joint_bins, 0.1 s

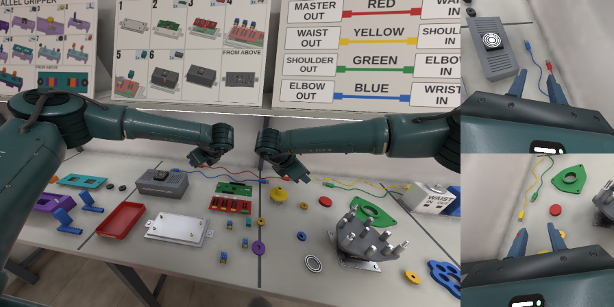R joints 108 14 -114 91 -107 101 139, 539 -153 115, 38 -61 -69, -90 -43 -11, 41. L joints 109 26 -113 98 -116 96 131, 556 204 123, 48 54 -69, 83 -54 15, 41. Torso joints 267. Base. Camera 118 14 437, 84 13 -53, 16 -99 0

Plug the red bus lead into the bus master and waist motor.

121 118 126 103 128 125 118 95 121 125 129 110 124 122 114 96 128 128 128 128
